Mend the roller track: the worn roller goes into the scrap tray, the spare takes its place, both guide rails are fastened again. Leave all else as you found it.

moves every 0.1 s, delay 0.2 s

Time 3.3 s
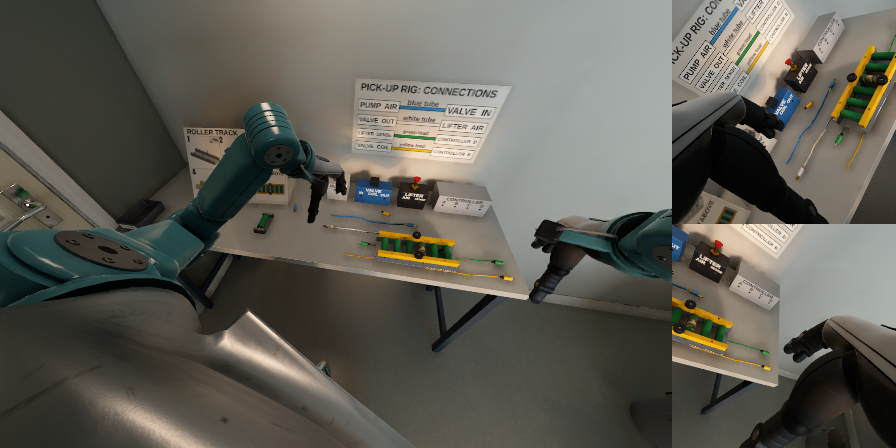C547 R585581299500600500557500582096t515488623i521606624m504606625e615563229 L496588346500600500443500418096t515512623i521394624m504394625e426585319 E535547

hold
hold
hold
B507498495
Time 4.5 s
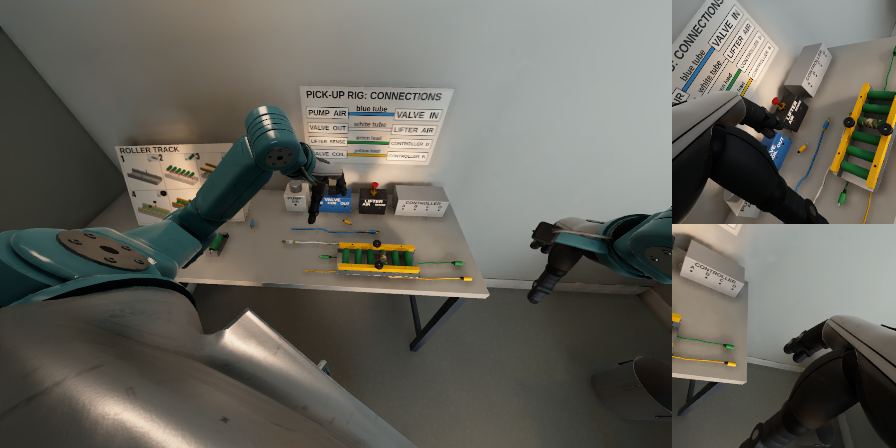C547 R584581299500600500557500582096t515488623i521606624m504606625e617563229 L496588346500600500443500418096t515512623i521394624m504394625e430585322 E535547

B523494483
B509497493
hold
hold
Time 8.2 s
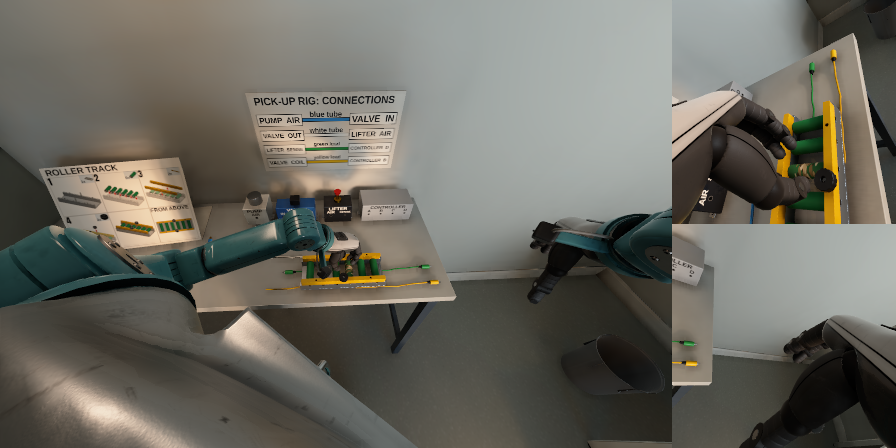C547 R584581299500600500557500582096t515488623i521606624m504606625e614563229 L506634336500600500419500442034t515477624i524429625m506428625e417595302 E535547

L501509501500538501500
L501510502500546500500
L500509502500547499500e509484523
L501508502499547499500e519494519
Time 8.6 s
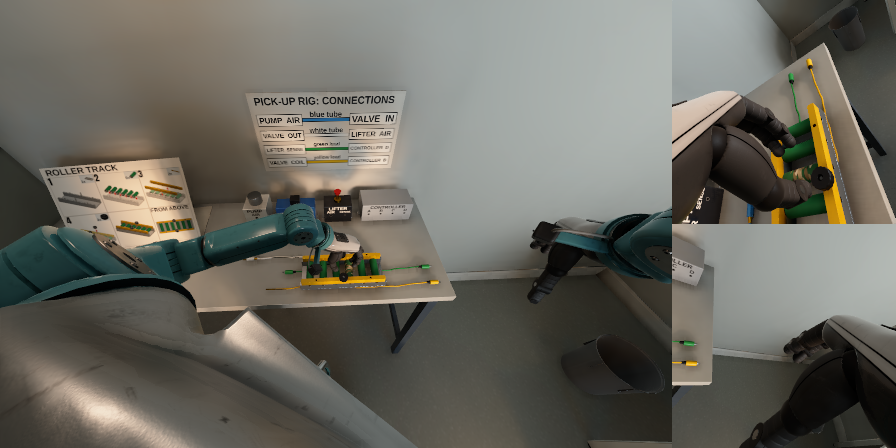C547 R585581299500600500557500582096t515488623i521606624m504606625e614563229 L507637336499600500403499476038t515480624i524427625m506426625e416587311 E535547

L501508501499548500500
L501508501500548500500
L501508501500547500500
L500510500500546500500
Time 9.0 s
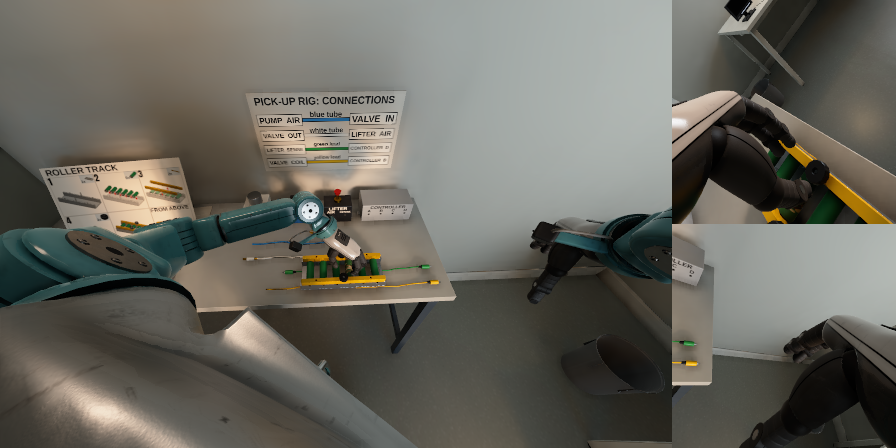C547 R584581299500600500557500582096t515488623i521606624m504606625e614563229 L507641337499600500410499545038t515480624i524427625m506426625e426586319 E535547

L500510500500542500500
L500506500500526500500
hold
hold
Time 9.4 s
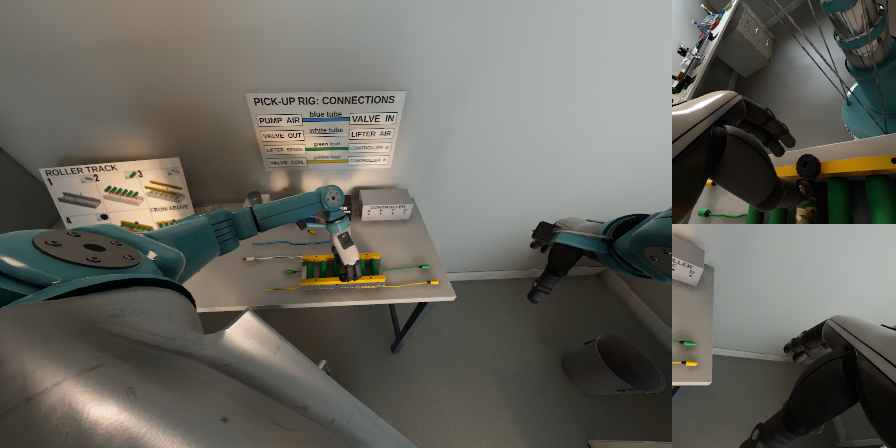C547 R584581299500600500557500582096t515488623i521606624m504606625e614563229 L507645337500600500454500589038t515480624i524427625m506426625e441586323 E535547

hold
L500506497
L498512495
L498513496
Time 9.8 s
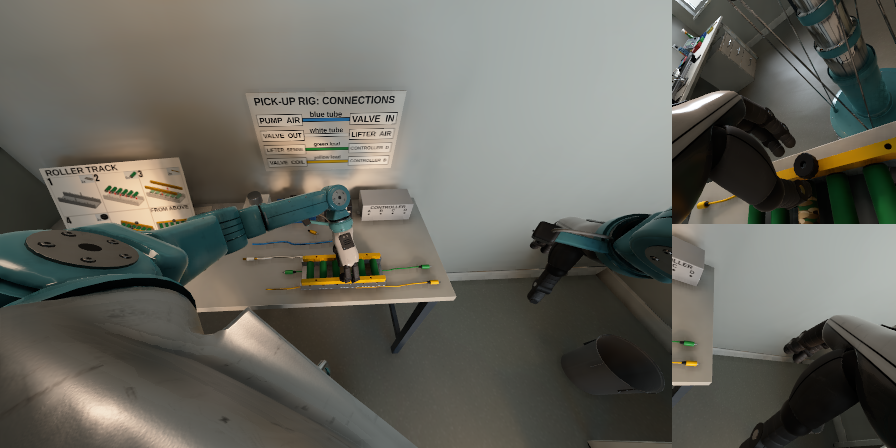C547 R584581299500600500557500582096t515488623i521606624m504606625e614563229 L507645337500600500457500590038t515480624i524427625m506426625e441586323 E535547

L499511499
L500506500
L500502500
hold
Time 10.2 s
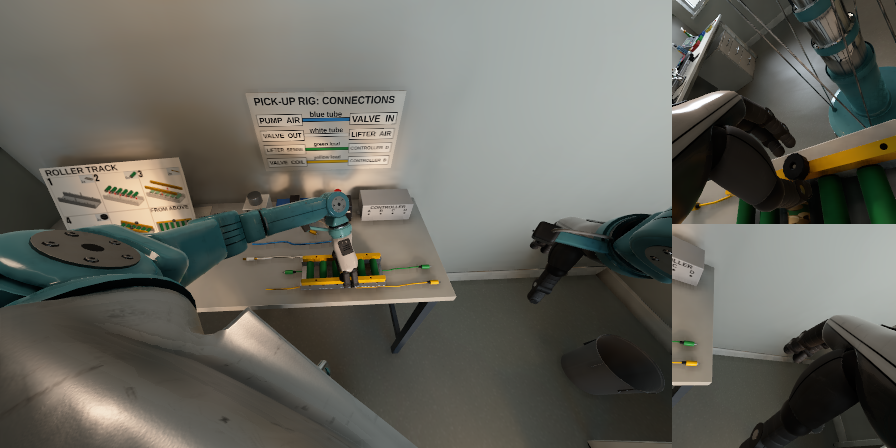C547 R585581299500600500557500582096t515488623i521606624m504606625e614563229 L506650335500600500457500590038t515480624i524427625m506426625e442588322 E535547

hold
Lt500494500i500504500m500504500
L500500500500499500500
L500500500500498500500t500495500i500504500m500504500
L500500500500498500500t500495500i500504500m500504500
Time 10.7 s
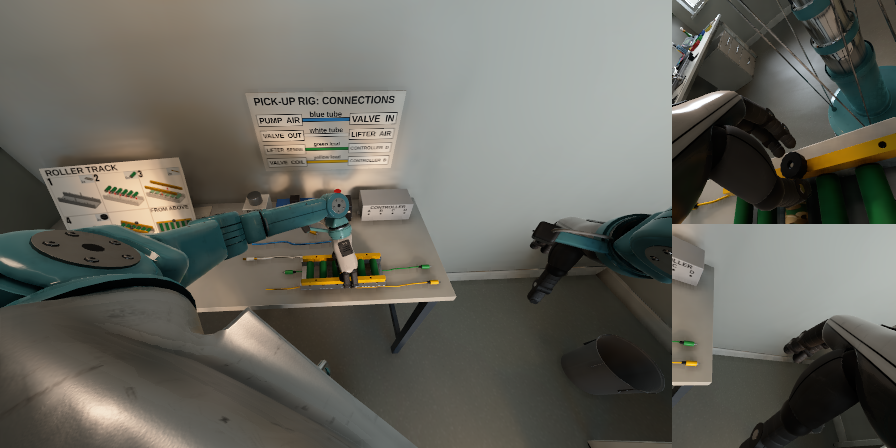C547 R584581299500600500557500582096t515488623i521606624m504606625e614563229 L506650335500600500456500590031t515476624i524430625m506429625e441588322 E535547

Lt500496500i500504500m500504500
L500500500500499500500t500501500i500504500m500504500
L500500500500498500500i500504500m500504500
L500500500500498500500i500504500m500504500
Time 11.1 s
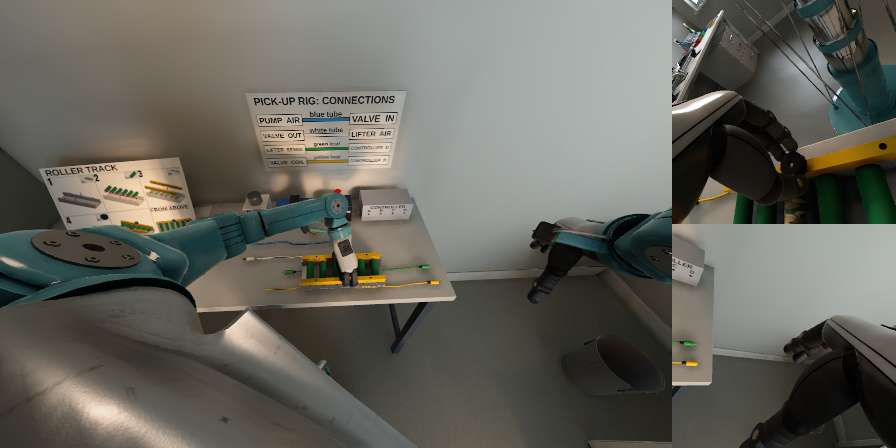C547 R585581299500600500557500582096t515488623i521606624m504606625e614563229 L506650335500600500454499589024t515473625i524434625m506434625e441588322 E535547

L500500500500498500500t500498500i500499500m501500500
L500500501500495500500t501491498i500502499m500502499
L500501501500477500500t501484496i499506498m500506497
L500501500500457500500t502482494i499509497m499509496
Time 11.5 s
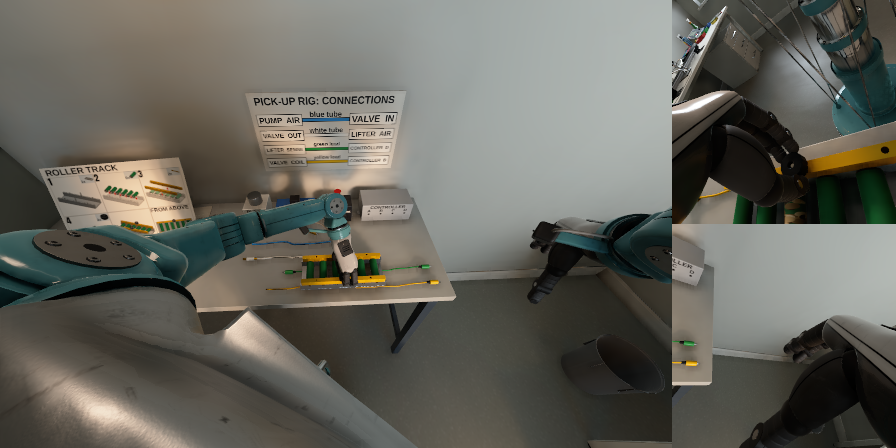C547 R584581299500600500557500582096t515488623i521606624m504606625e614563229 L506650335499600500446499584022t515472624i524436625m507435625e439588321 E535547

L499500499500447500500t502484495
L500500500500446499500t502484495
L500500500500447499500i498509498
L500499499500448499500e476511471
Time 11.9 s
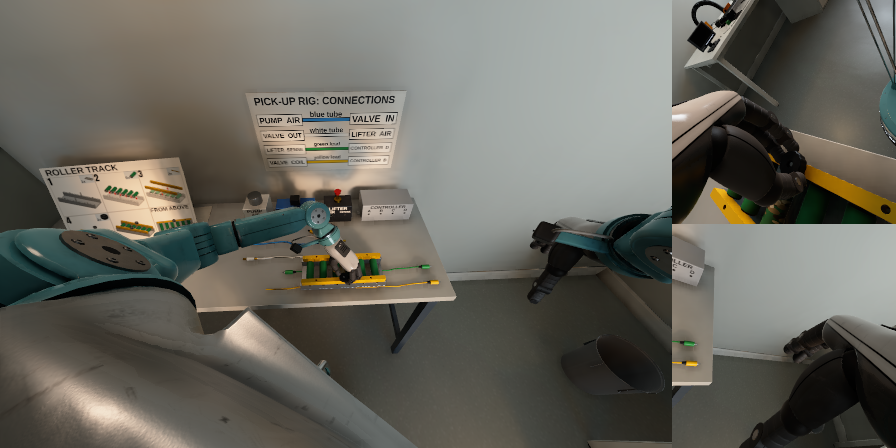C547 R585581299500600500557500582096t515488623i521606624m504606625e615563229 L506650335499600500406499533019t514470624i524437625m506436624e423589314 E535547

L501500499500447500500
L501500499500446500500e503533454
L501499500501445499500
L500500501501445500500
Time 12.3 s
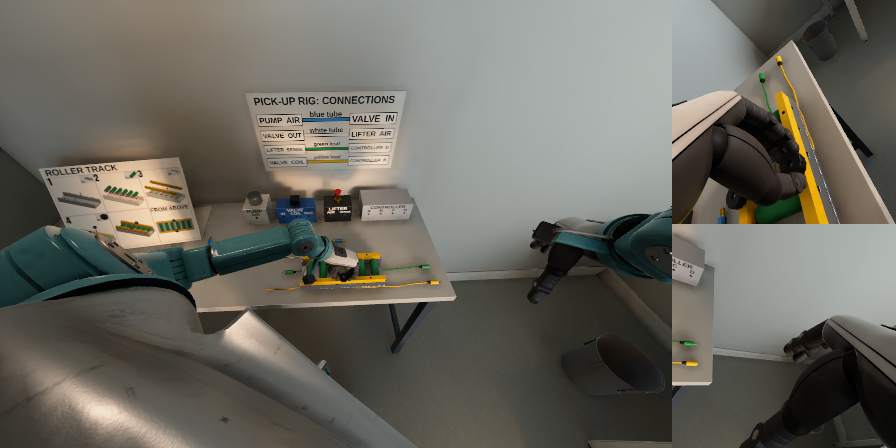C547 R585581299500600500557500582096t515488623i521606624m504606625e615563229 L506650335499600499410499457019t513471624i524437625m506436624e418598299 E535547

L500500501501445500500t504483495
L500500501500445501500
L500500500500445501500e554517474
L500500500500445501500e547507499
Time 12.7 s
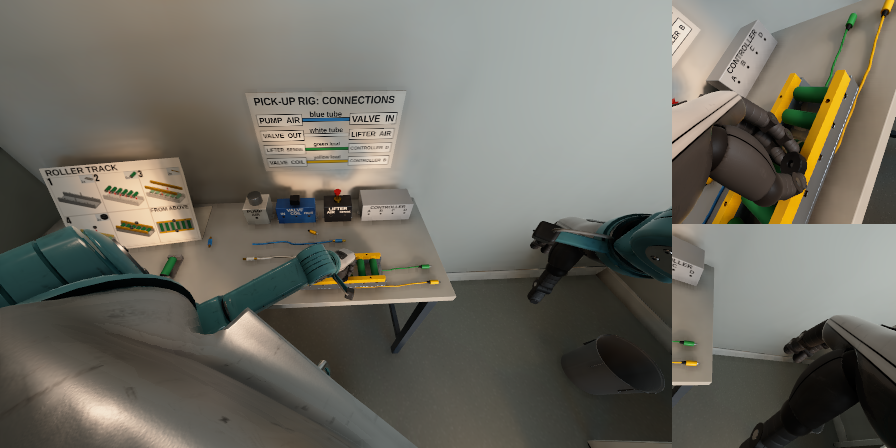C547 R584581299500600500557500582096t515488623i521606624m504606625e614563229 L506650335501600500469500405020t515471624i524437625m506437624e435612277 E535547

L500500500500445501500e550503504
L500499500500447501500
L500499500500465501500
L500500500500487501500
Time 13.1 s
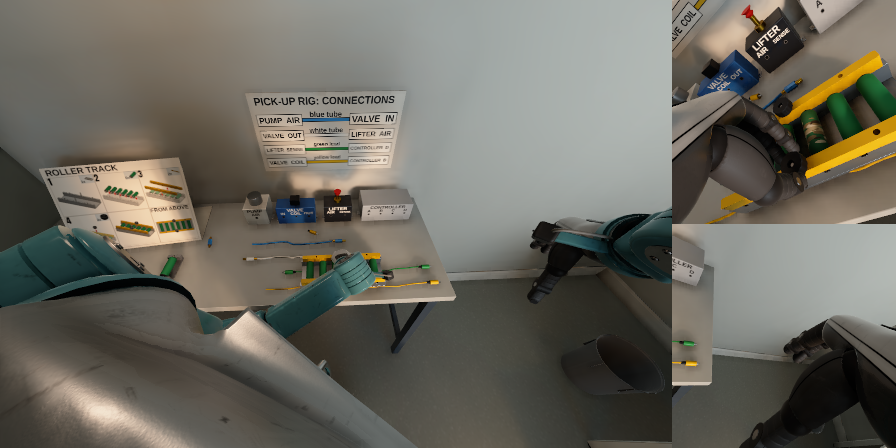C547 R584581299500600500557500582096t515488623i521606624m504606625e614563229 L506650335501600500547500412020t515471624i524437625m506437624e456614275 E535547

hold
hold
Lt502486497i499507498m500505499
L500499500500502500500t501495499i499503499m500502499
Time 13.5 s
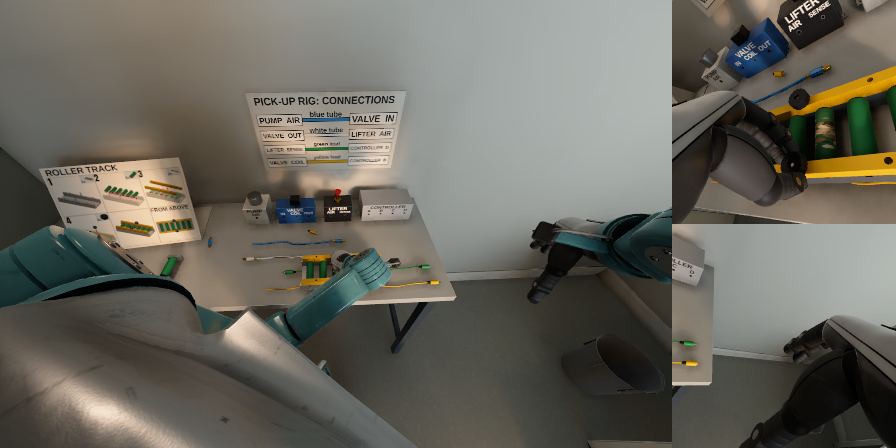C547 R584581299500600500557500582096t515488623i521606624m504606625e614563229 L506650335500600500557500418020t515471624i524437625m506437624e460614274 E535547

Lt500501500i500499500m500499500
L500498500500506500500
L500497500500524500500t500501500i500498500m500498500e472501508
L500496500500544500500t500501500i500498500m500498500e446497519
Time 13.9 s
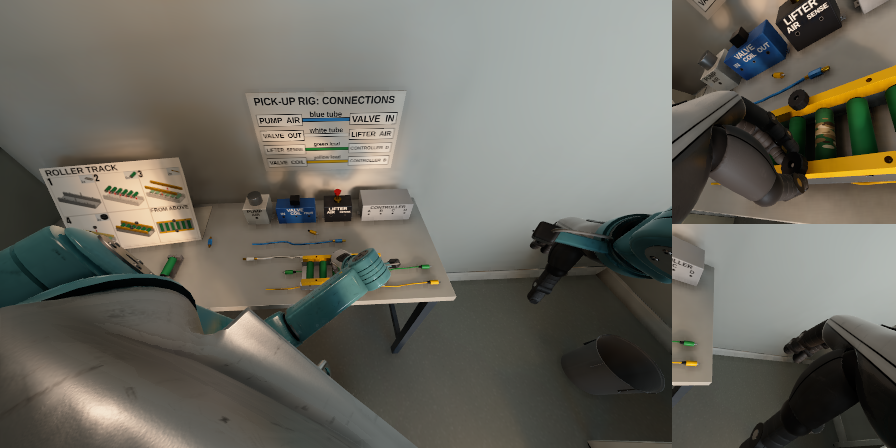C547 R584581299500600500557500582096t515488623i521606624m504606625e614563229 L506650335500600500554500416023t515474624i524436625m506435625e459614274 E535547

L500498500499555500500t500504500i500494500m500495500e436490525
L500500500499557500500t500504500
L500500499499557500500t500503500i500496500
L501500499499557500500t500501500m501498500e447467541
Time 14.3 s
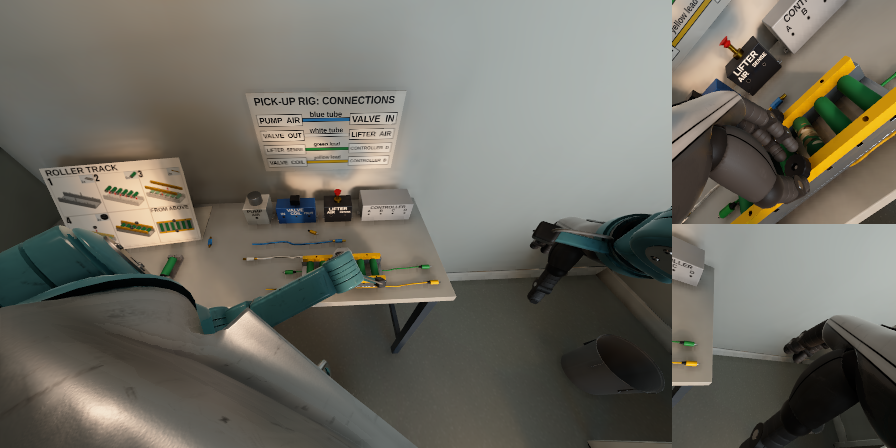C547 R585581299500600500557500582096t515488623i521606624m504606625e615563229 L506649336499600500474500404032t515477624i524430625m506430625e435611284 E535547

L500500499499557499500
L500500499499556499500
L500500500499552499500
L499499501499548499500
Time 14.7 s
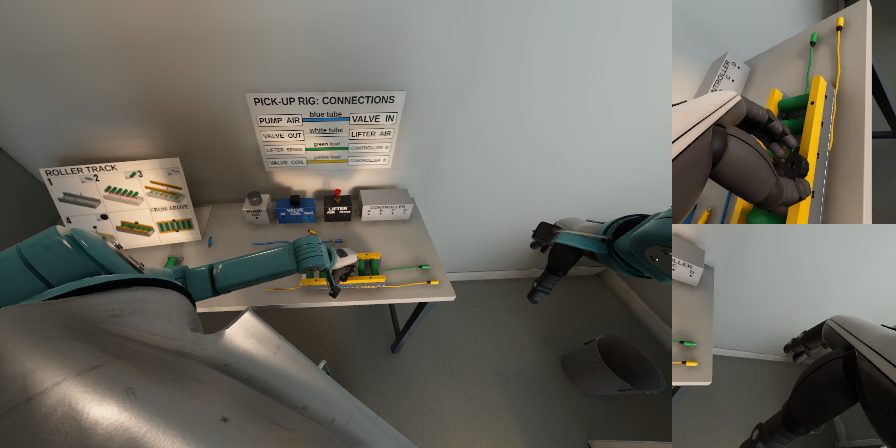C547 R585581299500600500557500582096t515488623i521606624m504606625e615563229 L507649335499600501416499446034t515478624i524429625m507429625e417595302 E535547

L499499502499547500500
L499499502499547500500
L500499501498548500500
L501499500498551499500
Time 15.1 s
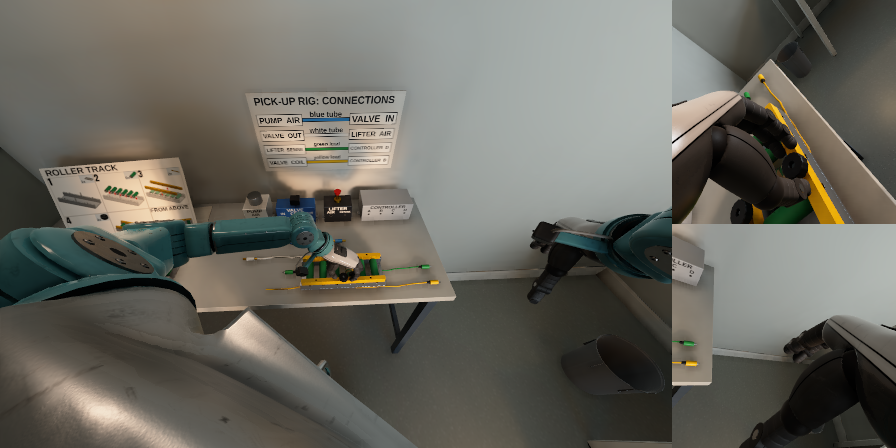C547 R585581299500600500557500582096t515488623i521606624m504606625e614563229 L506649335498600501401498514034t515478624i524429625m507429625e418583317 E535547

L502500500499555499500
L502501500499557500500
L502501500499550500500
L501500500499529500500
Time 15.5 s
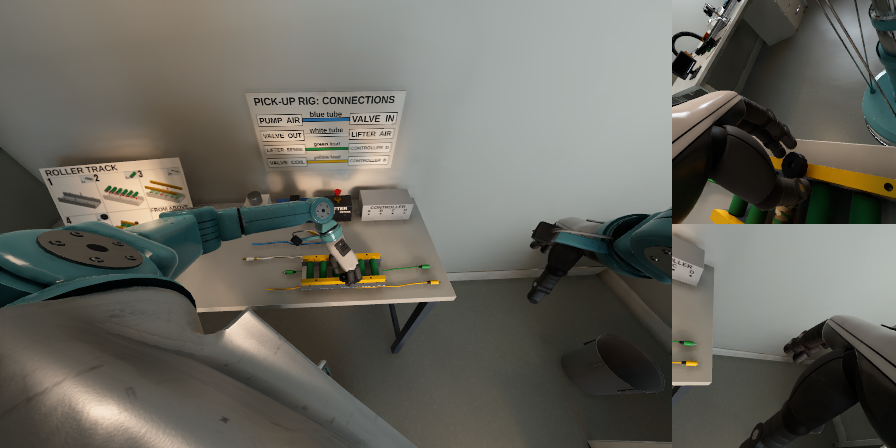C547 R584581299500600500557500582096t515488623i521606624m504606625e614563229 L506650335500600501448500586034t515478624i524429625m507429625e435584323 E535547

hold
hold
hold
L501501500t500495500i500504500m500503500
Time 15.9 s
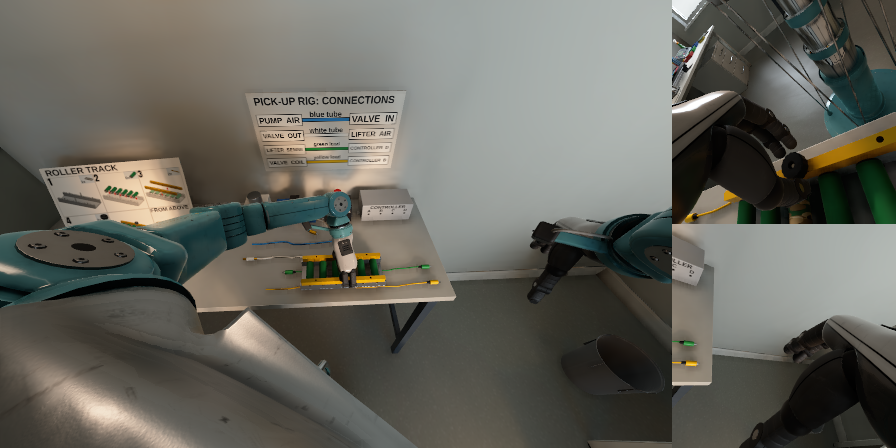C547 R585581299500600500557500582096t515488623i521606624m504606625e615563229 L506650335500600500463500593034t515478624i524429625m507429625e442584325 E535547

L501502500500499501500t500494500i500505500m500504500
L500501500500498500500i500505500m500504500
L500500500500498500500t500495500i500505500m500504500
Lt500501500i500505500m500504501
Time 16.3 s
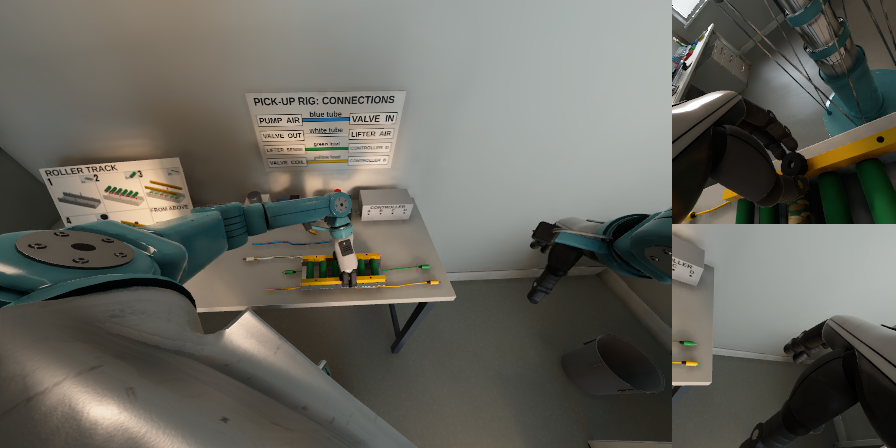C547 R584581299500600500557500582096t515488623i521606624m504606625e614563229 L506650335500600500461500592026t515473624i524434625m507432625e442584325 E535547

L500500500500499500500i500503500m500504501
L500500500500498500500t501496499m500501499
L499500501500494500500t501487497i499504498m499502498
L500501501500476500500t502481495i498508497m499506497
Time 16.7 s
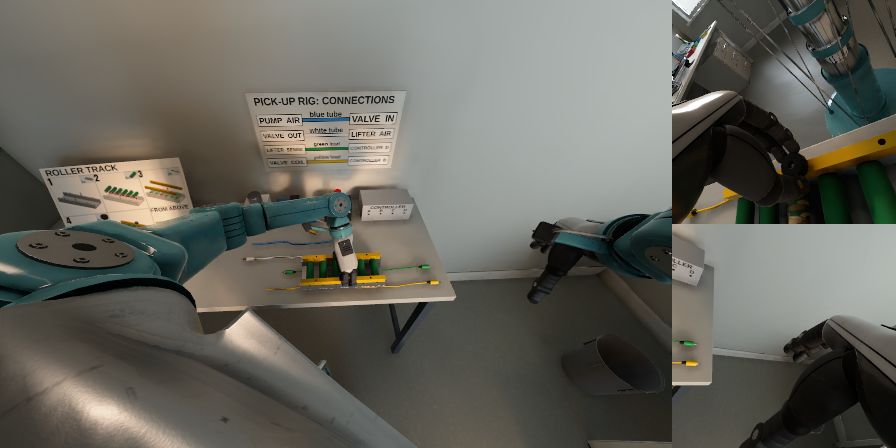C547 R584581299500600500557500582096t515488623i521606624m504606625e614563229 L506650335500600500459500591023t515474625i524436626m507435626e442584325 E535547

L500501500501456500500t502481495i498510497m499508497
L500500500501446500500t502482495
L500500500500444499500
L501500500500445499500m500508497e464510472
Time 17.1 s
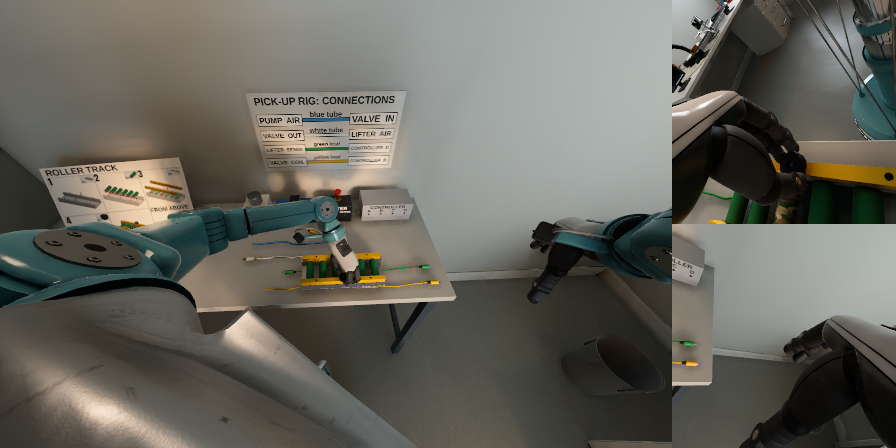C547 R585581299500600500557500582096t515488623i521606624m504606625e615563229 L506650335499600501418498557020t514471624i524436625m506435625e428584321 E535547

L502500499500445499500e476528457
L501500499500444499500e489538448
L501500500501444500500
L500500501501444500500e517540445
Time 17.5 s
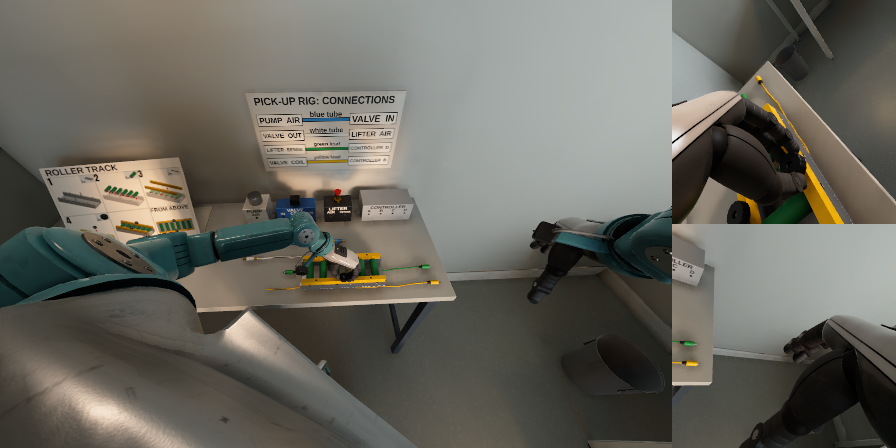C547 R585581299500600500557500582096t515488623i521606624m504606625e615563229 L506650335499600499402499478020t513471624i524437625m506435625e417594304 E535547

L500500501501443500500
L500500501501443500500
L500500501501443501500
L500500501500443501500e553517475
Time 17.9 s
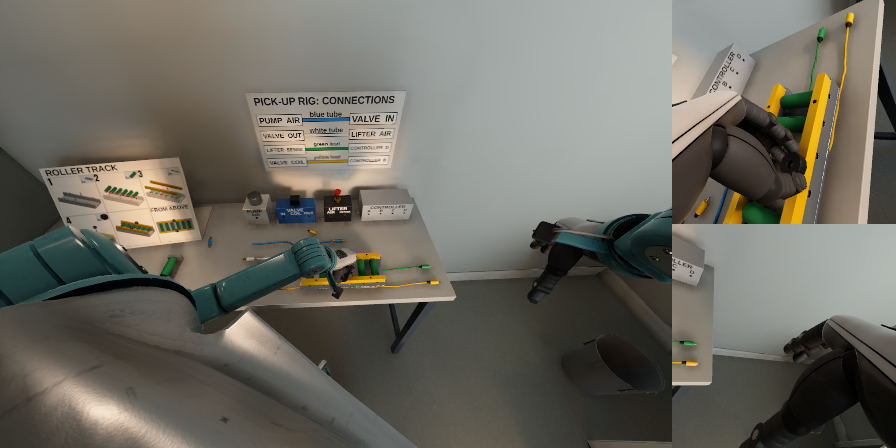C547 R585581299500600500557500582096t515488623i521606624m504606625e614563229 L506650335501600500460500409020t514471624i524437625m506435625e429610281 E535547

L500500500500444501500e544506504
L499500501501444501500e546502509
L499500501501448501500
L500500500500467501500
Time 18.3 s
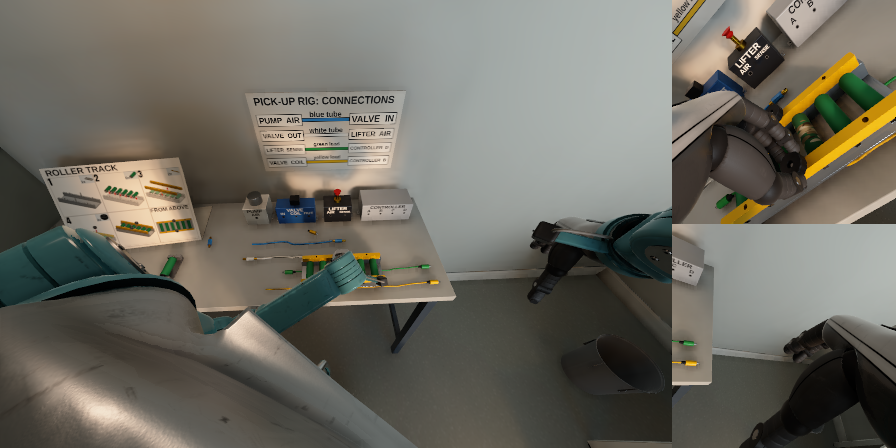C547 R584581299500600500557500582096t515488623i521606624m504606625e614563229 L506650335500600500531500405020t514471624i524437625m506436625e450614277 E535547

hold
L499500500
hold
L500500500500500500500
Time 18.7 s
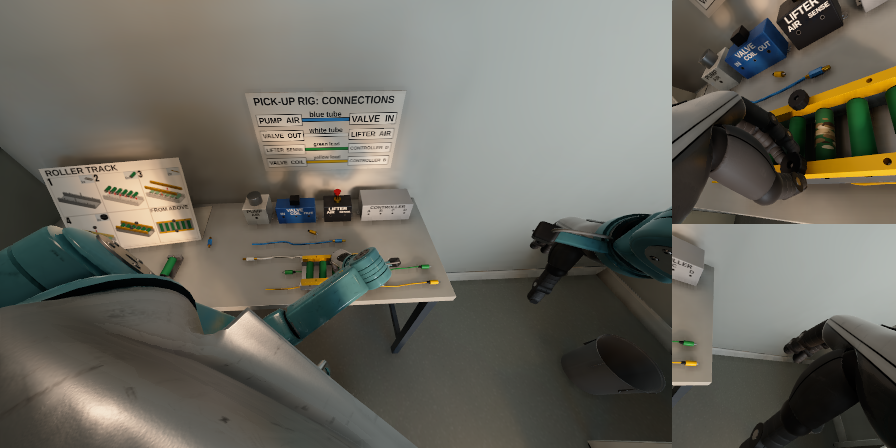C547 R584581299500600500557500582096t515488623i521606624m504606625e614563229 L506650335500600500557500418020t514471624i524437625m506436625e460614276 E535547

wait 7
Li498508497
Lt502492498i499504499m500503499
L499499500500501500500t500501500i501500500m500499500
L499499500500502500500i500499500
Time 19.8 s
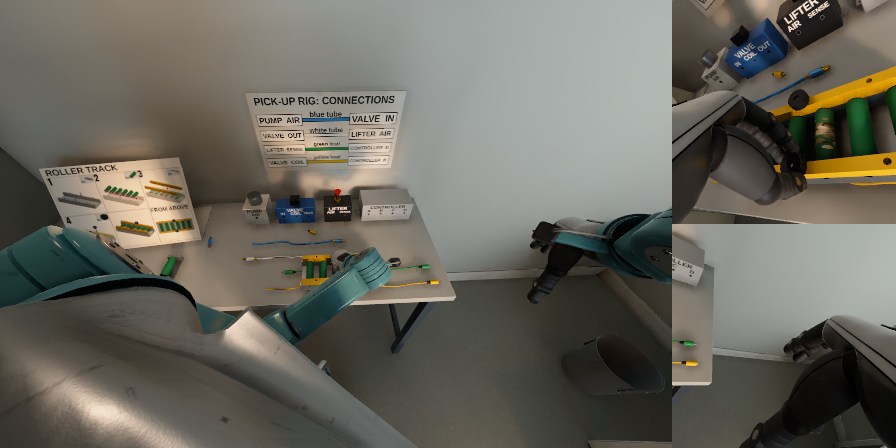C547 R584581299500600500557500582096t515488623i521606624m504606625e614563229 L506650335500600500557500418020t514471624i524437625m506435625e460614276 E535547

L499498500500506500500t500501500i500498500m500499500
L499497500500524500500t500501500i499498500m500498500
L500497500500544500500t500503500i500497500m500496500
L500498500500555500500t500505500i500494500m500495500e438492519
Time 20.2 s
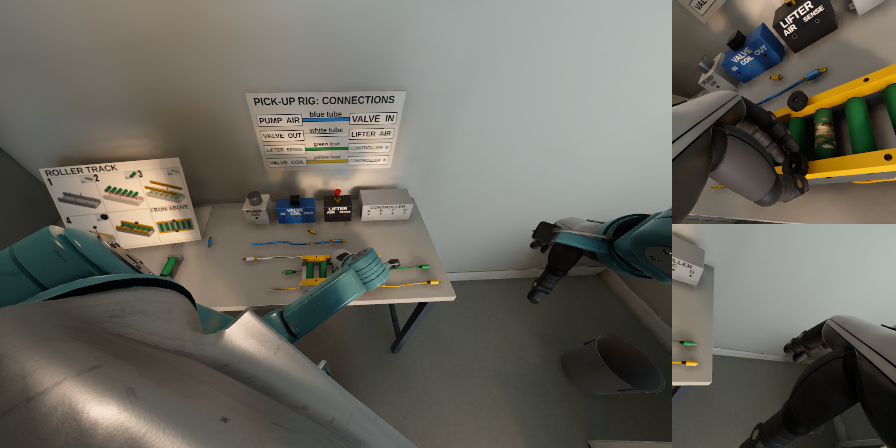C547 R584581299500600500557500582096t515488623i521606624m504606625e614563229 L506649335500600500543500410025t514474625i524435626m506434625e454614276 E535547

L500499500500557500500t501503500
L500500499500557500500
L501500499499557499500e446467541
L501500499498557499500
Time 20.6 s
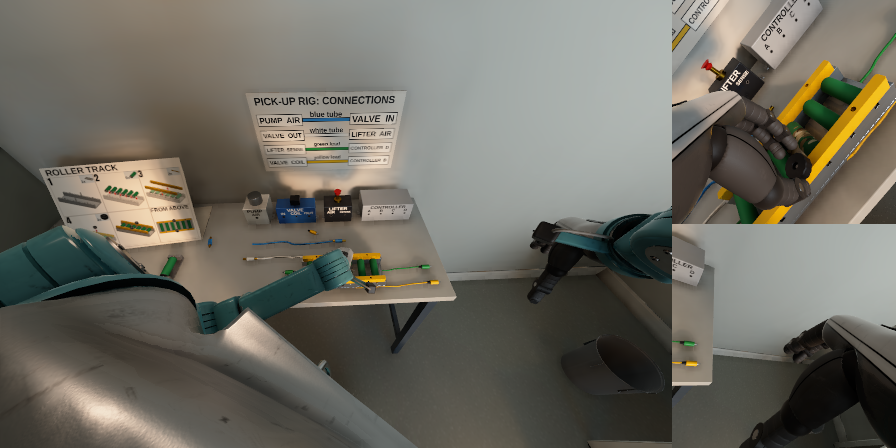C547 R585581299500600500557500582096t515488623i521606624m504606625e615563229 L506649336499600501464500407034t515478625i524429626m506429625e429608286 E535547

L500500499499556499500
L499500500499553499500
L499499501499550499500
L499499502499548500500
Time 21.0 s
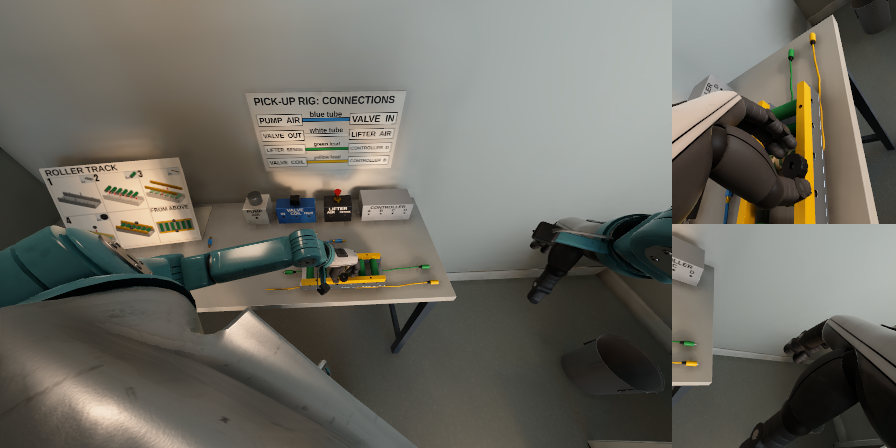C547 R585581299500600500557500582096t515488623i521606624m504606625e615563229 L506649335499600501407499464034t515478625i524429626m506429625e416591306 E535547

L499499502499547500500
L500499501498548500500
L501499500498552499500
L502500500499556499500
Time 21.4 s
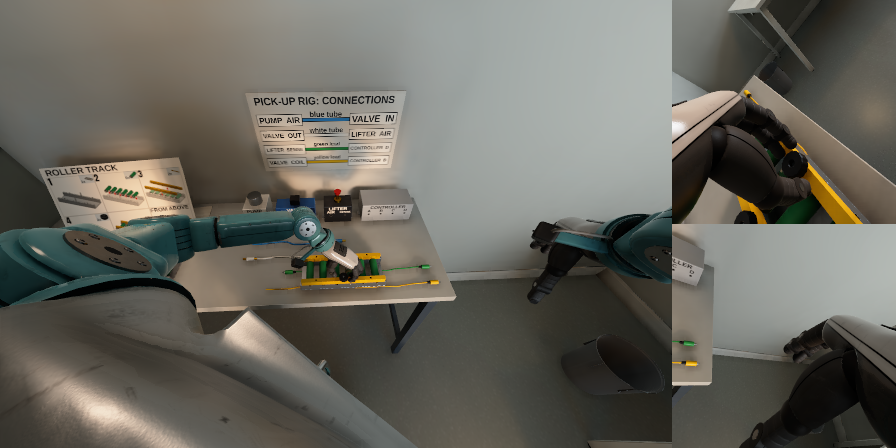C547 R585581299500600500557500582096t515488623i521606624m504606625e614563229 L506649335498600501406498533034t515478625i524429626m506429625e421583318 E535547

L502501500499557500500
L501501500499548500500
L501500500499526500500
L500500500500508501500
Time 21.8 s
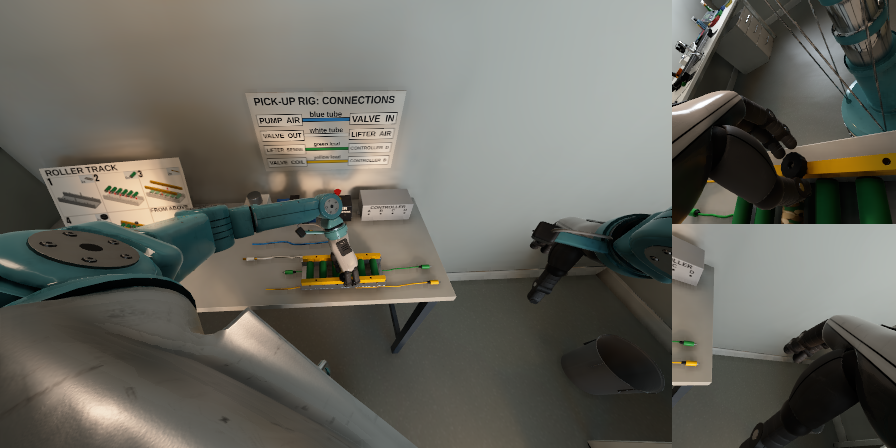C547 R584581299500600500557500582096t515488623i521606624m504606625e614563229 L506649335501600500456500590034t515478625i524429626m506429625e440584324 E535547

hold
hold
L501501500500499500500t500493500i500505500m500504500
L501502500i500506500
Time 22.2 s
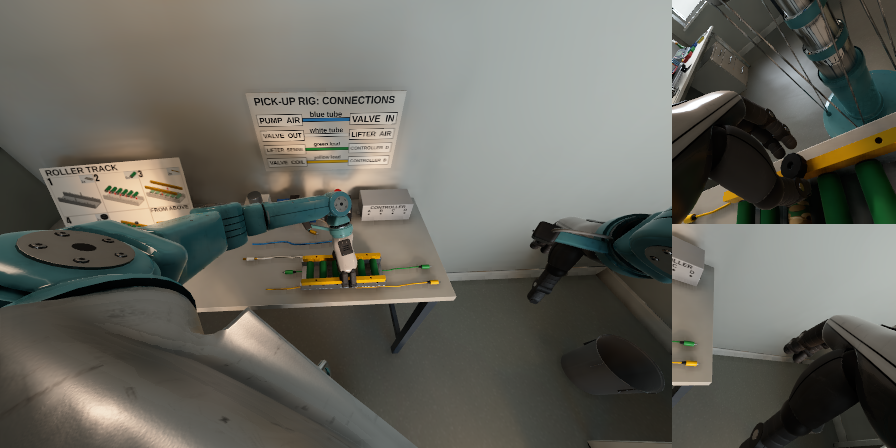C547 R584581299500600500557500582096t515488623i521606624m504606625e615563229 L506649335500600500463500593034t515478625i524429626m506429625e442584325 E535547

L500501500500498500500t500493500i500506500m500504500
Lt500499500i500506500m500504501
L500500500500498500500m500504500
Li500501499m500505500
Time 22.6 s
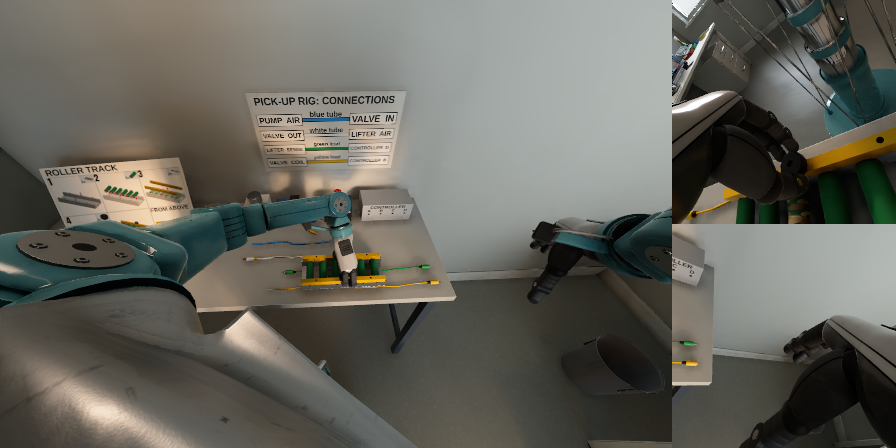C547 R585581299500600500557500582096t515488623i521606624m504606625e614563229 L506650335500600500461500592024t515473625i524435626m506434625e442584325 E535547

L500501500500498500500t500497499i499502499m500501499
L499501500500494500500t501490498i499506499m500503499
L499500500500476500500t501484496i498510498m500506498
L500500500500456500500t502485496m500507498
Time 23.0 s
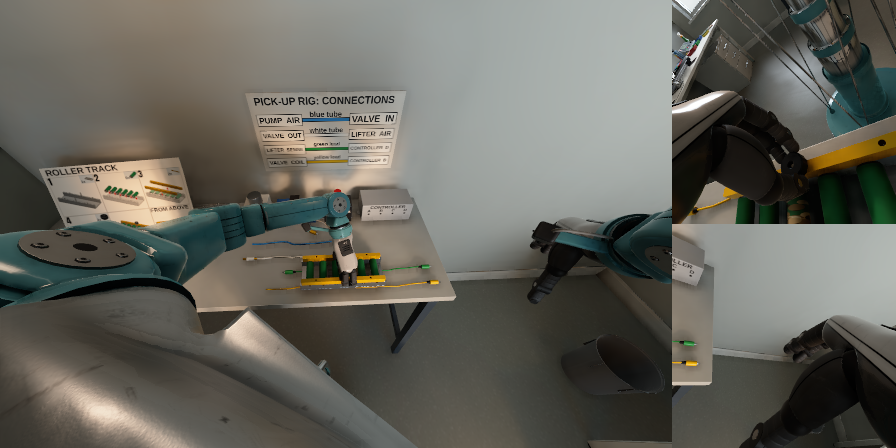C547 R584581299500600500557500582096t515488623i521606624m504606625e614563229 L506650335500600500456500590022t515473625i524436626m506435625e440584324 E535547

L500500501501446500500t503484495m500507497
L500501501501445500500t503482495i499510497m500508497
L500501500500446500500t503481494i498511496m499509496e464502479
L500500500500447499500e474519466
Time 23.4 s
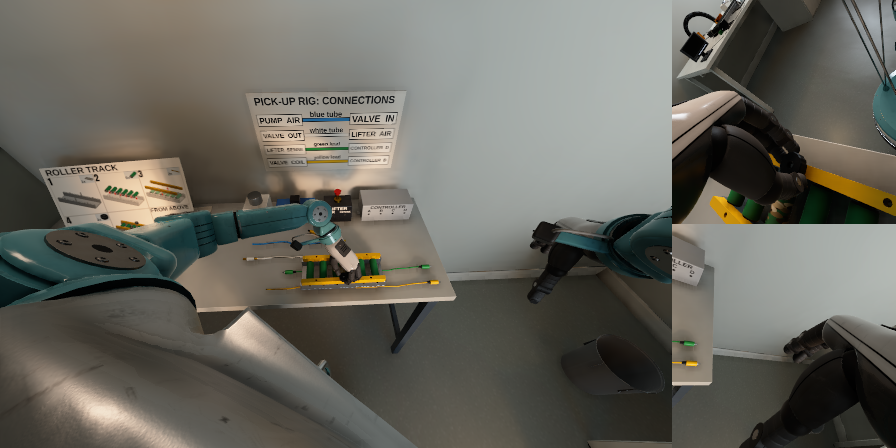C547 R585581299500600500557500582096t515488623i521606624m504606625e615563229 L506650335499600500408498539020t514471624i524437626m507436625e423584319 E535547

L500500500501447499500e485532455
L500500500501446499500
L500500501501445500500e512539448
L500500502501444500500
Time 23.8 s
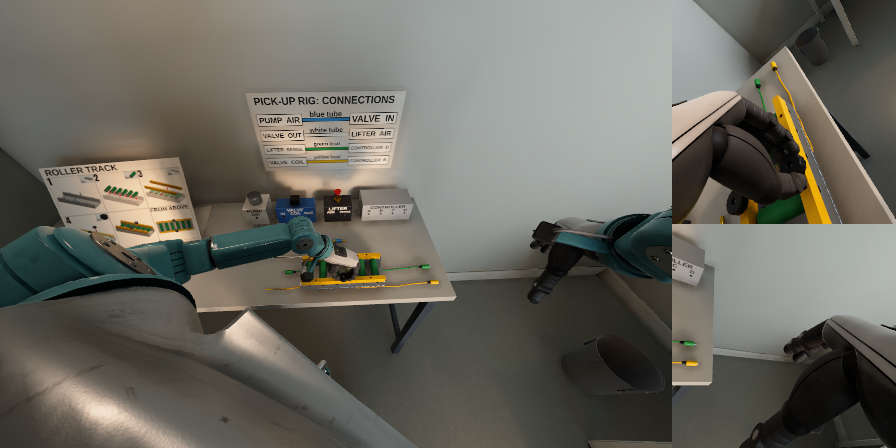C547 R584581299500600500557500582096t515488623i521606624m504606625e614563229 L506650335500600499407499462020t514471624i524438625m506436625e417595302 E535547

L499500502501443500500
L499500501501443501500
L499500501501443501500e556523465
L499500500500444501500e549511491
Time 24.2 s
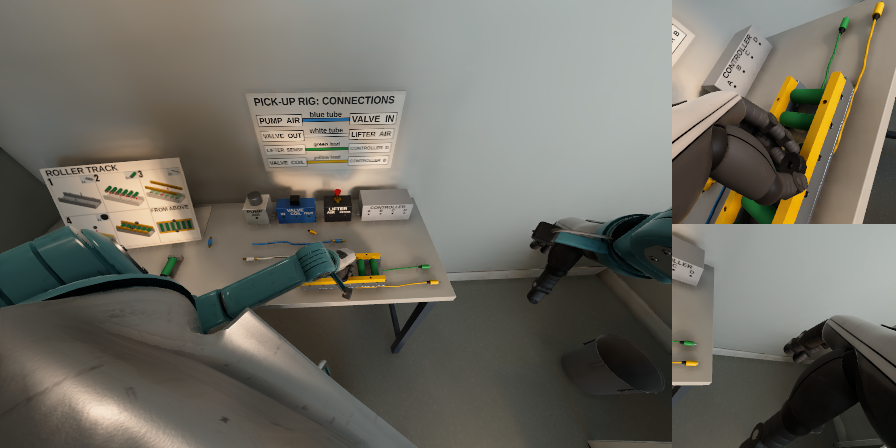C547 R585581299500600500557500582096t515488623i521606624m504606625e614563229 L506650335501600499466500406020t515472624i524437625m506436625e433611280 E535547

L499500500501445501500e548504506
L499500501501446501500
L499499500500463501500
L499499499500485501500
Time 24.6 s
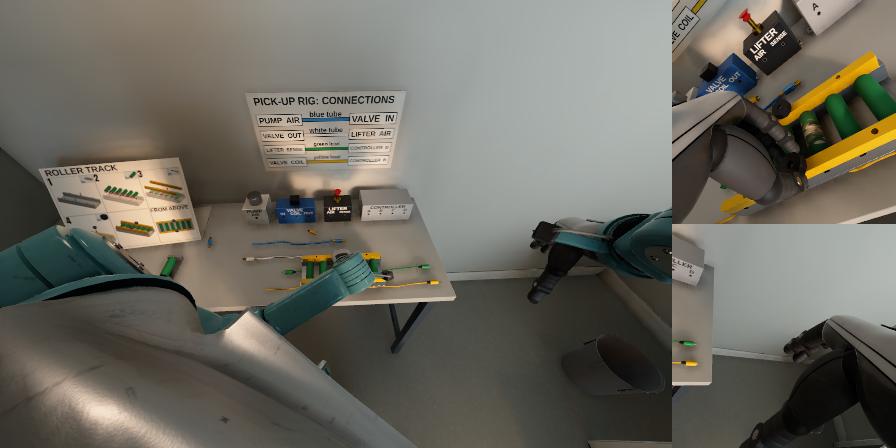C547 R584581299500600500557500582096t515488623i521606624m504606625e614563229 L506650335500600500546500411020t515472624i524438625m506437625e455614277 E535547

hold
hold
L500500500500500500500
hold
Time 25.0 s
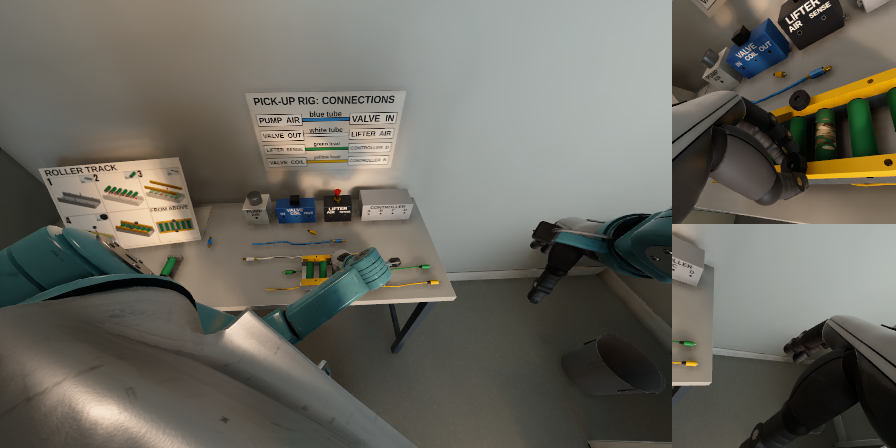C547 R584581299500600500557500582096t515488623i521606624m504606625e614563229 L506650335500600500558500418020t515472624i524437625m506437625e459614276 E535547

hold
hold
L500500500500500500500
hold
hold
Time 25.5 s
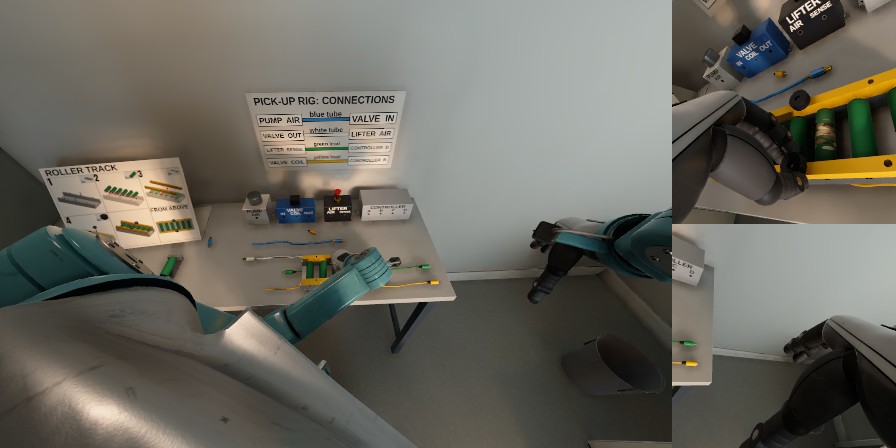C547 R584581299500600500557500582096t515488623i521606624m504606625e614563229 L506650335500600500559500419020t515472624i524438625m506437625e460614276 E535547

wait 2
L499499500500502500500t500489497i499506498m500504498
L499499499500503500500t500499500i500501500m500501500
L499499500t500501500i500499500m500499500
L499498500500506500500t500501500i500499500m500498500
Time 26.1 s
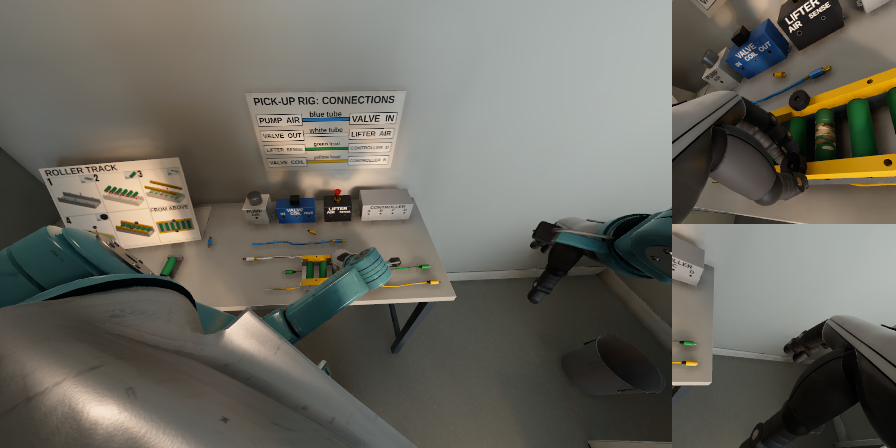C547 R584581299500600500557500582096t515488623i521606624m504606625e614563229 L506650335500600500557500418022t515473624i524437626m506436625e459614276 E535547

L499497500500525500500t500501500i500498500m500498500
L500497500500544500500t500502500i500498500m500497500
L500498500500554500500t500505500i500494500m500495500e439492519
L500499500499557500500t500504500
